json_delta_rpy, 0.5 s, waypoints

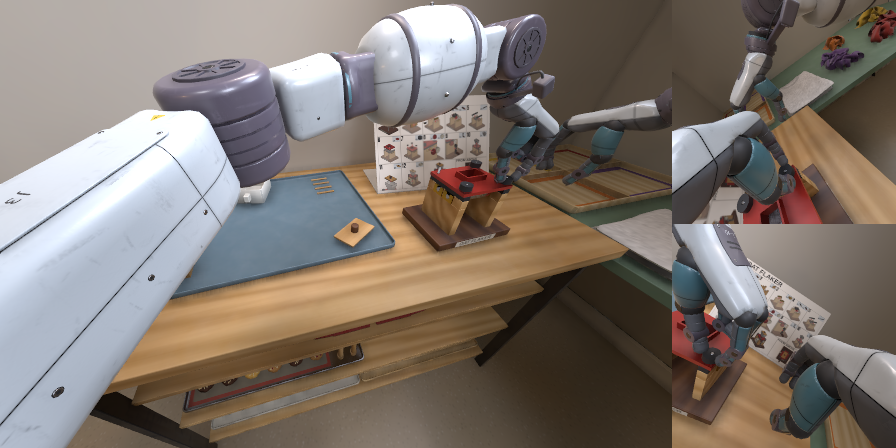R 704 -590 166, 11 5 -99, 99 11 11, 45, tips 22 25 153, 29 90 155, 6 91 154. L 690 -450 169, 0 0 -100, -10 100 0, 7, tips 23 -40 153, 24 -79 154, 9 -55 79. Camera 264 -9 398, 78 -8 -62, -11 -99 0

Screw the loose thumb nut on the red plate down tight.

{"right": {"position": {"x": -0.1, "y": -0.1, "z": 0.1}, "thumb": {"thumb_x": 0.1, "thumb_y": -0.7, "thumb_z": 0.1}}, "left": {"position": {"x": -0.9, "y": 0.1, "z": 0.0}, "rotation": {"roll": 0.0, "pitch": 0.0, "yaw": -2.5}, "grip": 0.00, "thumb": {"thumb_x": -3.0, "thumb_y": -27.0, "thumb_z": -10.0}, "index": {"index_x": 4.4, "index_y": 27.1, "index_z": -10.1}, "middle": {"middle_x": 0.0, "middle_y": 0.5, "middle_z": 0.2}}}
